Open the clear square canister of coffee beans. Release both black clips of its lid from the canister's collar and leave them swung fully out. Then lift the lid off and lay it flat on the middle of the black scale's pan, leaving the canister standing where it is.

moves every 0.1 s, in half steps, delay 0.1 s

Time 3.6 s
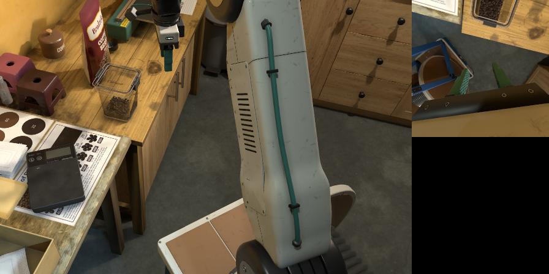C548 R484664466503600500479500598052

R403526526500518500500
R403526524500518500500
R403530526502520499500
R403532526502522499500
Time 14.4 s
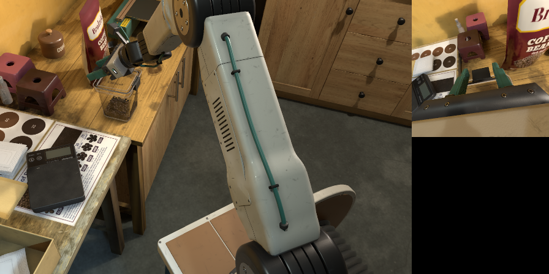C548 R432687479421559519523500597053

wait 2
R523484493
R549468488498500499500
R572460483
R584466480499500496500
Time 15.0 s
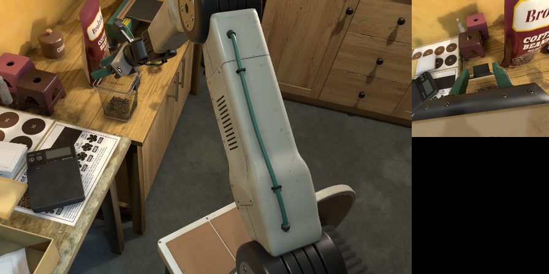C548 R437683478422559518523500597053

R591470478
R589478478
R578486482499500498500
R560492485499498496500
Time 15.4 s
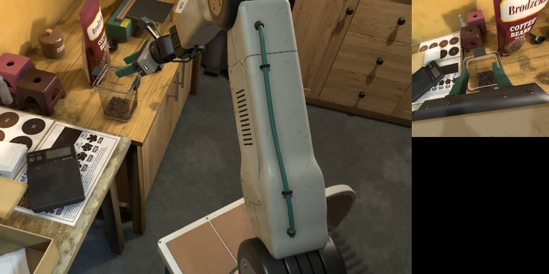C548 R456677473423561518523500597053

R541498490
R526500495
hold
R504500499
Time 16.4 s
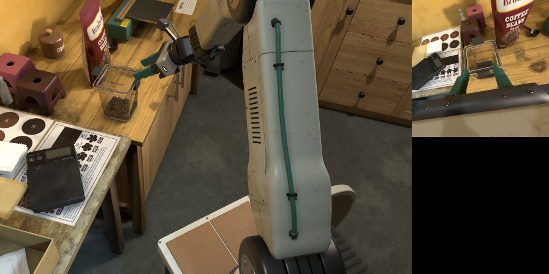C548 R467676471423561518522500597053

R502528499505500524500
R502532501507500531500
R501534502508500533500
R499530502508500533500
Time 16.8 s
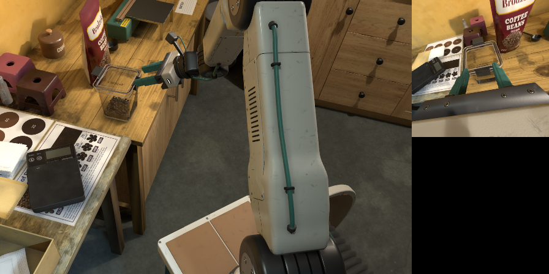C548 R467683471413545519522501597053

R499526502508500533500
R499524502508500535500
R496520501508500535500
R496516501509500533500
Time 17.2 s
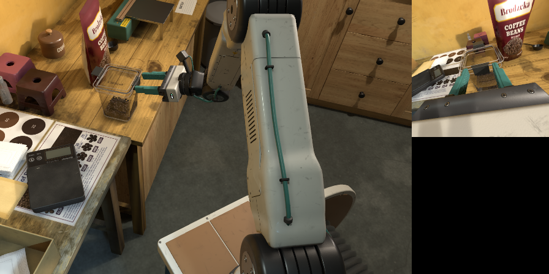C548 R466688472404520521522501598053

R496510501507500523500
R494508502502500514500
R494504500
R494502500501500502500
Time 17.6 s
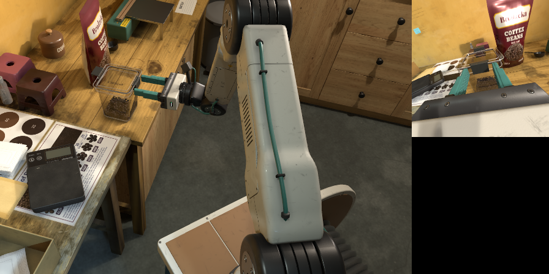C548 R465691472402505522522501598053

hold
R498502501
R500500500500500500460
R500500500500500500460
R500500500500500500460
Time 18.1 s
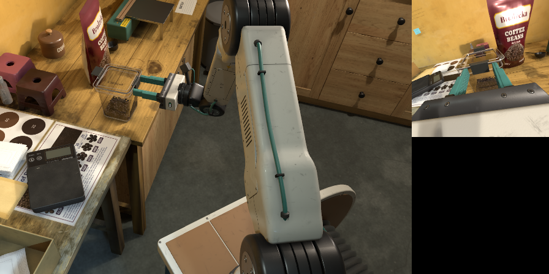C548 R464691472402504522522500598053

hold
R500500500500500500460
R500500500500500500490
R500500500500500500490
R500500500500502500490
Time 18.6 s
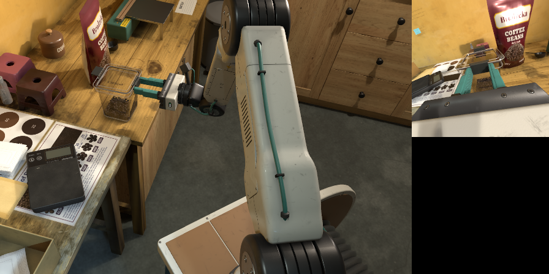C548 R464691472402504522522500598037

hold
R499500498500500500500
hold
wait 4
R500498500498498492500
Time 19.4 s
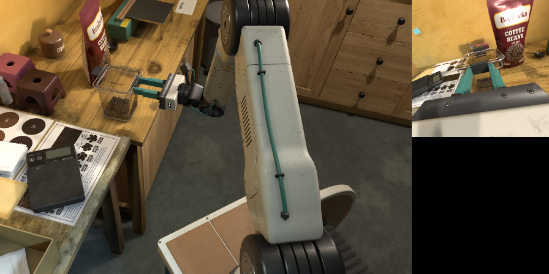C548 R464691472403504522522500597037

R502496499495498483500
R502496499495498474500
R504496499493500469500
R504496499491500463500
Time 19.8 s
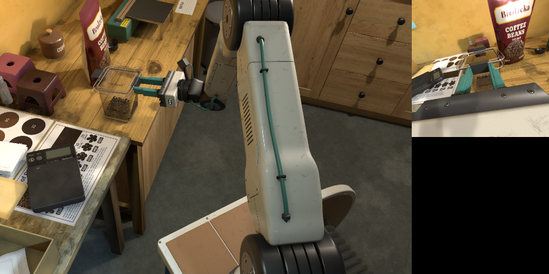C548 R465690472404516521521500598037

R504496499491500463500
R504496499491500463500
R504496501491500463500
R502496499491498463500
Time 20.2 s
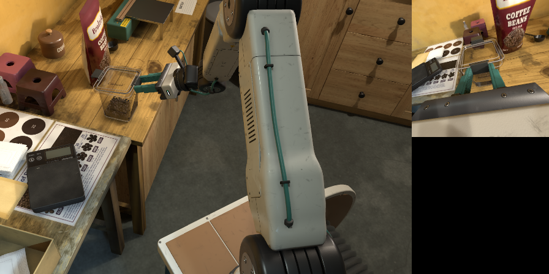C548 R465690472411542519522501598037

R502496499491498463500
R502494499494500464500
R502494499494500464500
R502496499492500465500
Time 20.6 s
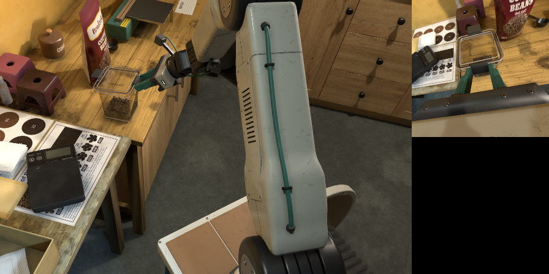C548 R466689472427566516521500598037

R500494500492500465500
R500496500491500463500
R500496500491500463500
R502496499492500465500
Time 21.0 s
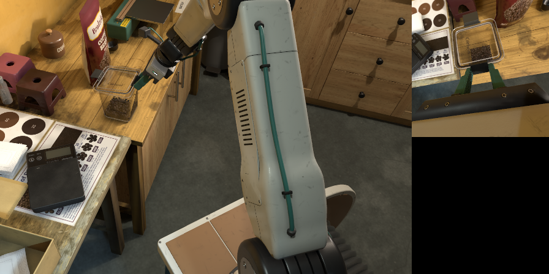C548 R466688472447584511521500598037

R502496499492500465500
R500496500492500465500
R498498501492500465500
R500498500491500463500
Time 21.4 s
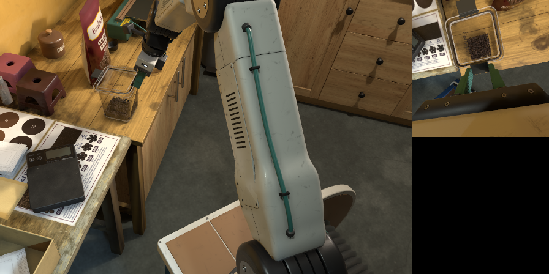C548 R466687472471596506521501598037

R500498500491500463500
R498496499492500465500
R500498500492500465500
R500498500496500470500
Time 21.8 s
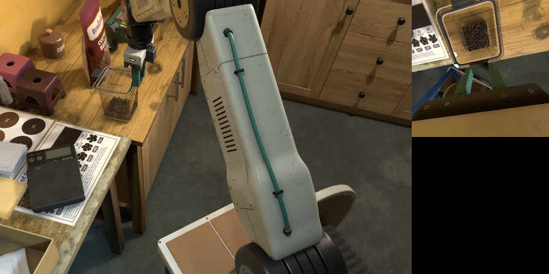C548 R466686472499600499521501598037

R498498501495500476516
R500498500496500487500
hold
hold
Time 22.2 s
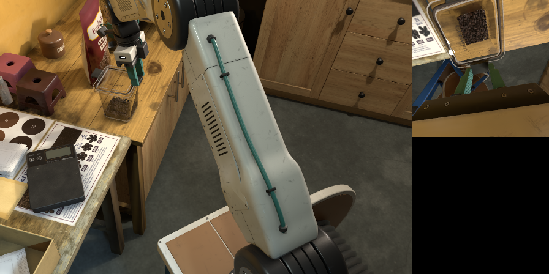C548 R466686472516599496522501598037

hold
hold
hold
hold
R502494499503500510500
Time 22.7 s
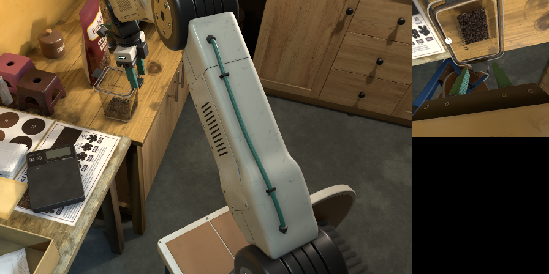C548 R466686472516599496522501598053

R504488499505500517500
R508482498507500523500
R508484498506500527500
R510484497506500529500
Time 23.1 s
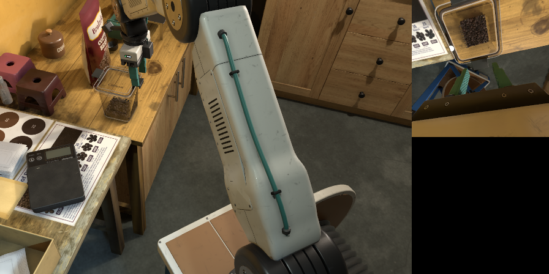C548 R467683471503600500522500598053

R507486496506500527500
R508488498505500524500
R506492500506500519500
R504494499504500513500
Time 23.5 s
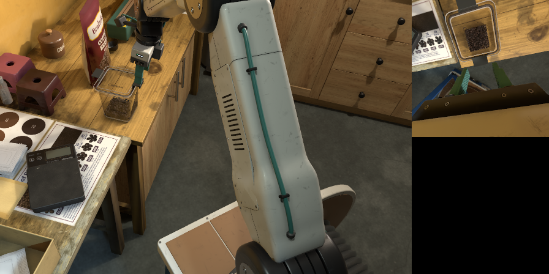C548 R469681471483599504522500598053

R501496498502500508500
hold
hold
hold
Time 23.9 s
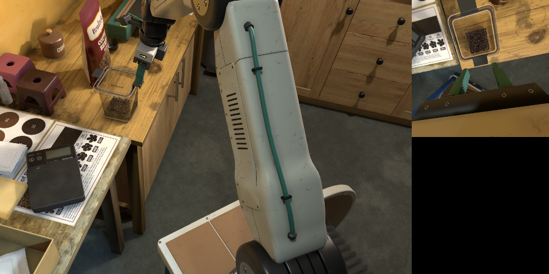C548 R469680471478597505522499598053

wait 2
R500514500
R498530501
R496548501498500501500
R492558502
R492550502
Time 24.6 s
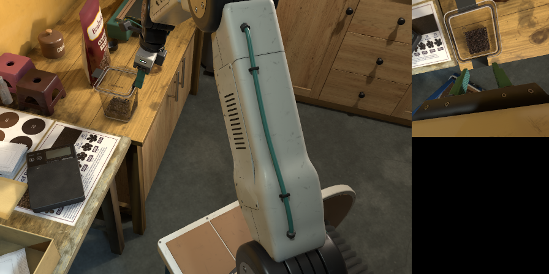C548 R468686471478597505521500598053

R492530502
R494514502
R496508501
hold
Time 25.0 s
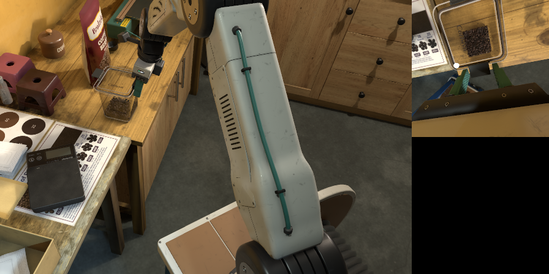C548 R467694471478597504522500598053

hold
R500500500500500500460
R500500500500500500460
R500500500500500500460
R500500500500500500460
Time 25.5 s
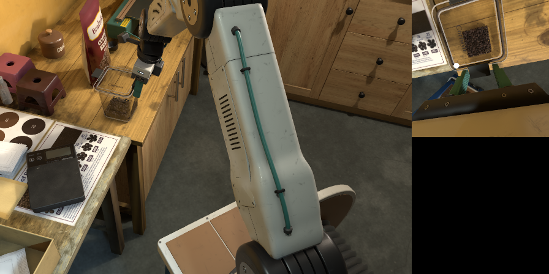C548 R467695472478598504522500598050

R500500500500500500490
R500498500500500500490
R500498500500500500490
hold
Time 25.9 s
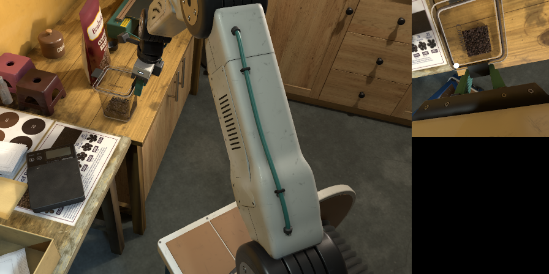C548 R467695472478598504521500598037

R500500500
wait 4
R500490500
R499476498
R498460492
R493450481500498500500
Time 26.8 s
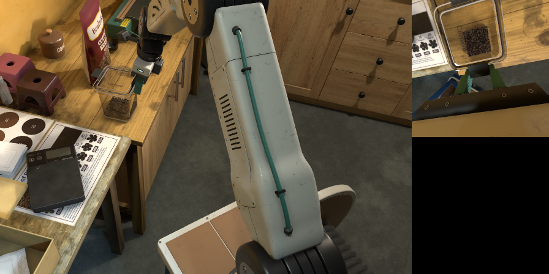C548 R466692472478598505521500598037

R481450456500490500500
R469462430500482500500
R463478415500478500500
R461492409500476500500
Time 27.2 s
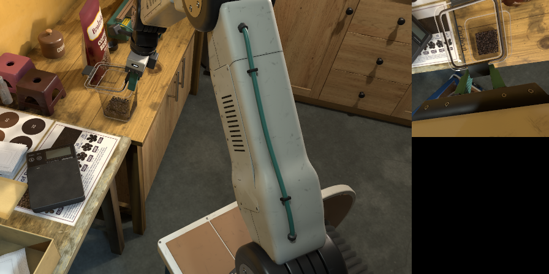C548 R462682462478598503514500599037

R460502405499478498500
R460504405499480498500
R461508407500482500500
R463512409498482501500
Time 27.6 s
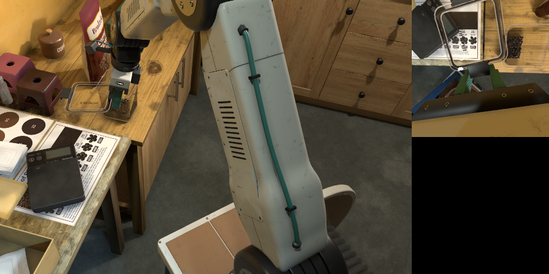C548 R454682442479598500498499600037

R461516409498480501500
R461522409500480500500
R462528411499480498500
R463536415499476498500
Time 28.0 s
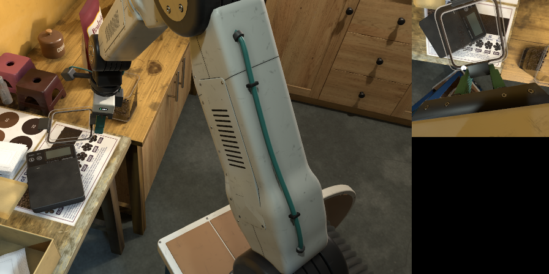C548 R445686421480598497483499599037

R468550424500474500500
R473560437500476500500
R484558461500486500500
R493550483
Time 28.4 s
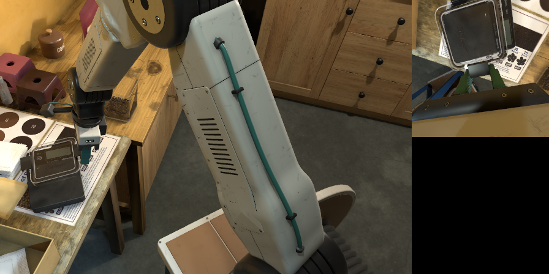C548 R438697405482598494465500594037

R498534494
R499518498
R500508500
hold
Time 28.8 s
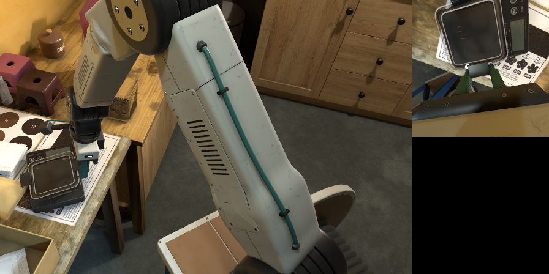C548 R437705402482598493463499593037

hold
hold
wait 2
R502502499
R502508499
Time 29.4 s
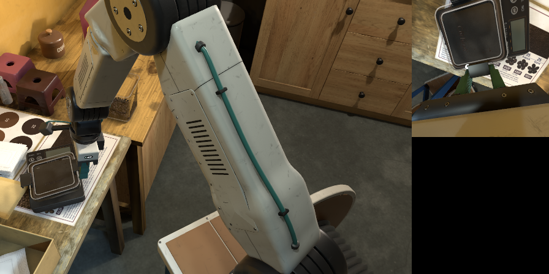C548 R437705402482598494464499593037

R500510500
R500510500
R500510500
R502510499
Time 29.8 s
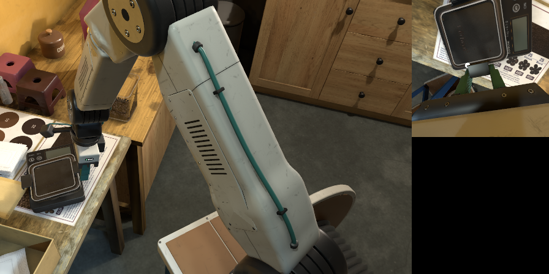C548 R437707402482598493464499593037

R502510499
R502508499
R500504500
R500502500498500499516
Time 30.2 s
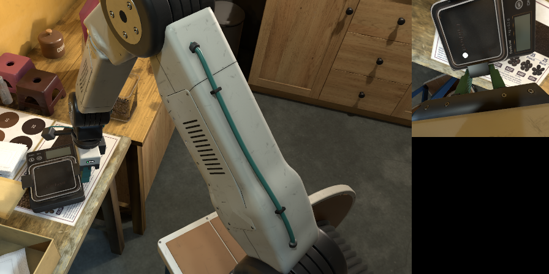C548 R437709402482598493464500593037

hold
R500498500500500500500
R500498500
hold
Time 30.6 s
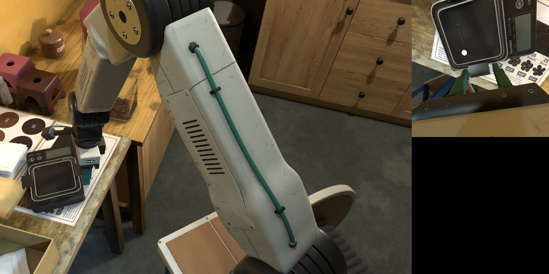C548 R437709402482598493464500593053

hold
R505488503
R507470504
R509444504
R509424502
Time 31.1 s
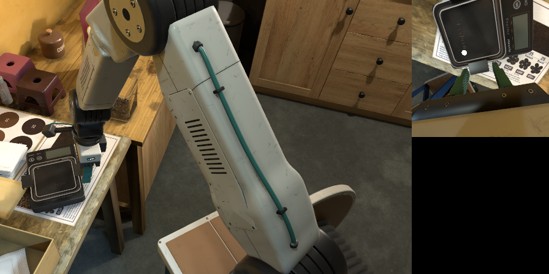C548 R438706403482598493464500593053

R506414500
R502416501
R502432501
R500452500
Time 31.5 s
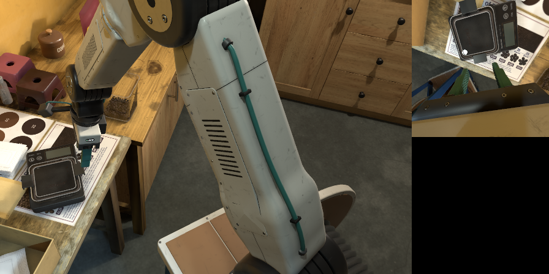C548 R440689403482598493464500593053

R500474500
hold
hold
hold
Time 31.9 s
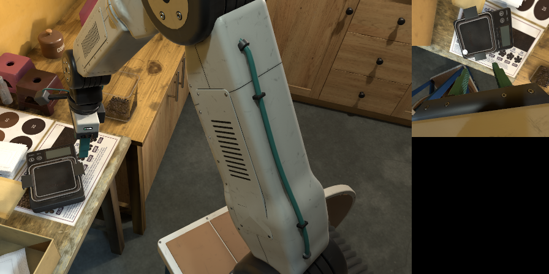C548 R440682403482598493464500593053

hold
hold
hold
hold
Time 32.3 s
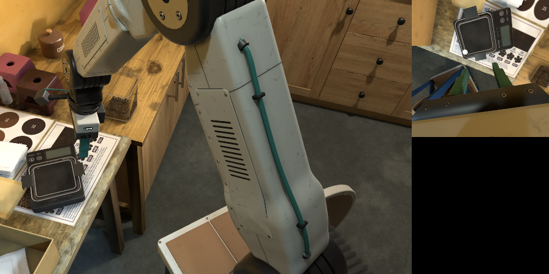C548 R440682403482598493464500593053

hold
hold
hold
hold
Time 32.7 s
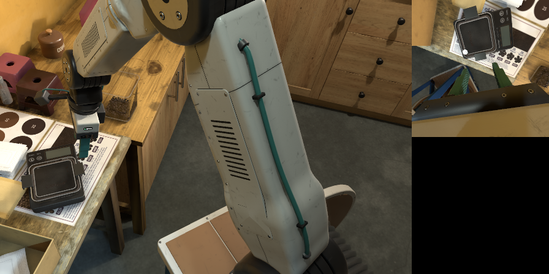C548 R440682403482598493464500593053

done
